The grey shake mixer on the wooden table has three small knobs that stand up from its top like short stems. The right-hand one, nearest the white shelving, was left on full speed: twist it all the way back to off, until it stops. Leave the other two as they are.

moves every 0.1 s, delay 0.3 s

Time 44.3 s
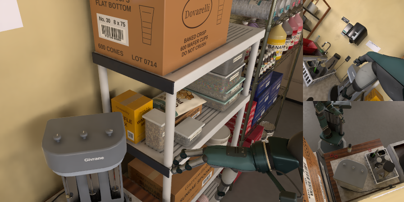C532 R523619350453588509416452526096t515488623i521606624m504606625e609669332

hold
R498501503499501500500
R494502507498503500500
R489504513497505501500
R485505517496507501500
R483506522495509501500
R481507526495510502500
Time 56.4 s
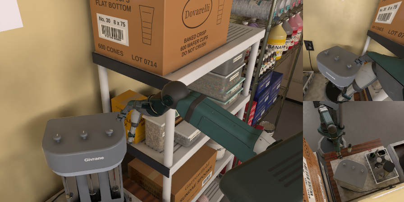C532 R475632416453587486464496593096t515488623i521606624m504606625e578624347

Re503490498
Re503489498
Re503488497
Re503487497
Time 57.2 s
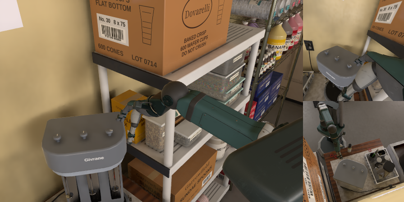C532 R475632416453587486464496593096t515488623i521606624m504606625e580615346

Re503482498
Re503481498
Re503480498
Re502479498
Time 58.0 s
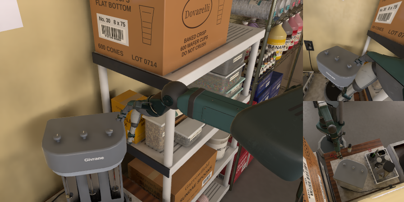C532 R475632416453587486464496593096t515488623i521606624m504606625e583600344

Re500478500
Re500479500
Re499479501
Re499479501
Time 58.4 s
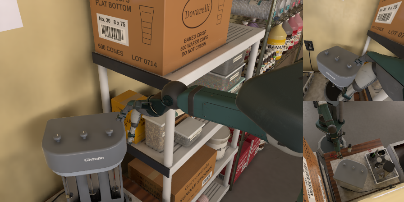C532 R475632415453587486464496593096t515488623i521606624m504606625e583591343

Re498479501
Re498479502
Re498479502
Re497479502
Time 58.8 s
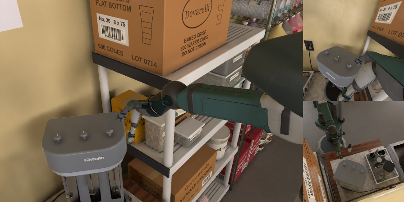C532 R475632416453587486464496593096t515488623i521606624m504606625e583582344

Re497479503
Re496479503
Re496479503
Re496479504
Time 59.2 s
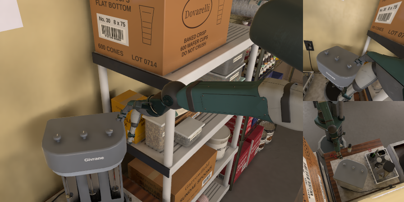C532 R475632416453587486464496593096t515488623i521606624m504606625e582573344

Re495480504
Re495480504
Re494480504
Re494480505
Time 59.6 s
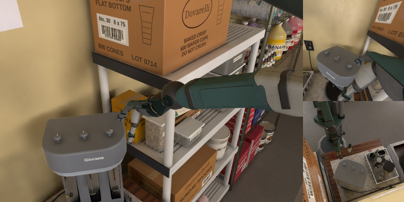C532 R475632415453587486464496593096t515488623i521606624m504606625e580564346

Re493480504
Re493481505
Re492482505
Re493482506
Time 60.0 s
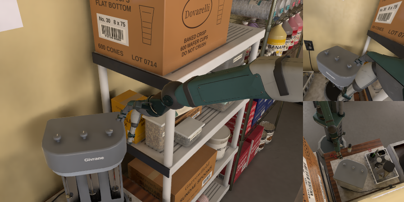C532 R475632416453587486464496593096t515488623i521606624m504606625e578555348

Re492482506
Re492482506
Re491483506
Re493485506
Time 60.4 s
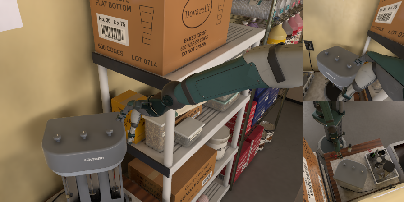C532 R475632416453587486464496593096t515488623i521606624m504606625e575547350

Re493487504
Re494489504
R501499500e495490504
Re496491503
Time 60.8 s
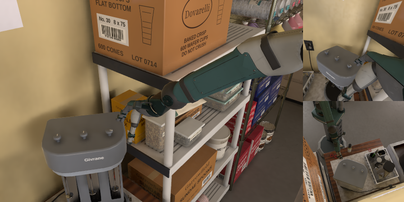C532 R475632416453587486464496593096t515488623i521606624m504606625e571540353

Re496492503
Re496494503
Re497494503
R500499500
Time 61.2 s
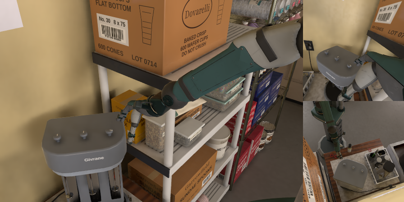C532 R475632415453587486464496593096t515488623i521606624m504606625e569536354

Re498496502
R500499500
hold
hold
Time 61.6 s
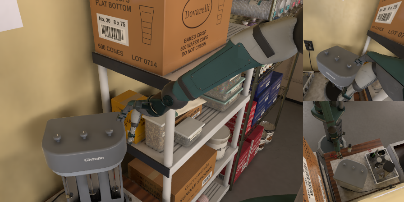C532 R475632416453587486464496593096t515488623i521606624m504606625e568534355

hold
R499500503498501499500
R496501506497502498500
R493501510495503497500
R492500512493504495500
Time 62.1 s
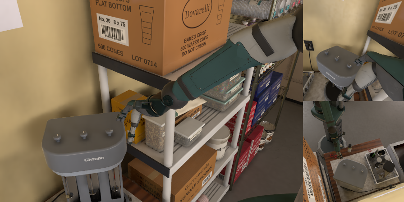C532 R475632416453587486464496593096t515488623i521606624m504606625e567533356

R491501515491505494500
R490501516490506494500
R489502517490507494500
R489502518490506494500
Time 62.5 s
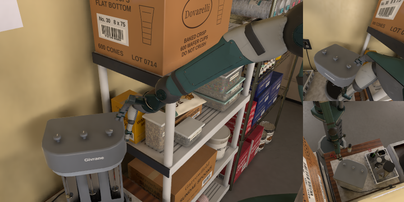C532 R473632419456588481468504595096t515488623i521606624m504606625e564535358

R488502518491506494500
R488502517491506494500
R488502518491507494500
R488502518491507493500
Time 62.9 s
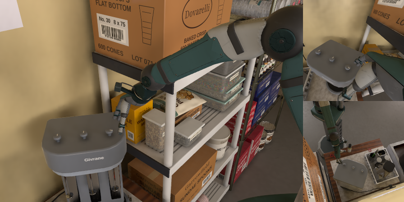C532 R468633425462588472478521595096t515488623i521606624m504606625e558540364

R490502517492506494500
R492502514493505495500
R494501511495504496500
R495500508496503497500
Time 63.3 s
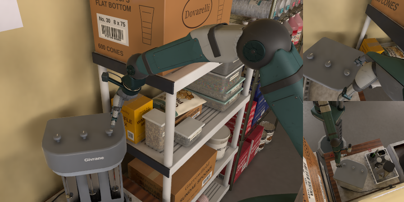C532 R463634432468587463490536593096t515488623i521606624m504606625e550547372

R497500505
hold
R501499500500500500500
hold
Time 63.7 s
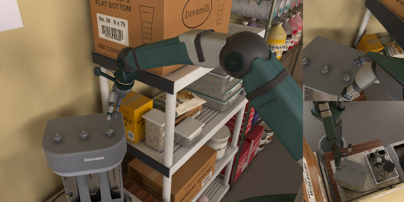C532 R460635437471586458498544590096t515488623i521606624m504606625e545554377

R500500500
hold
hold
hold
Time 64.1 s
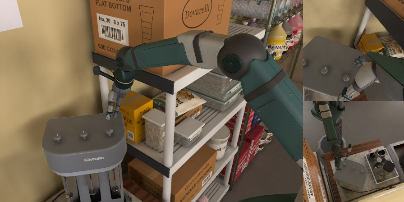C532 R460635437471586457499544590096t515488623i521606624m504606625e544555378

R500500500
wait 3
Rt501506501i500499500m500492500
Rt502507501i501495501m500481501
Ri501481504m500481501
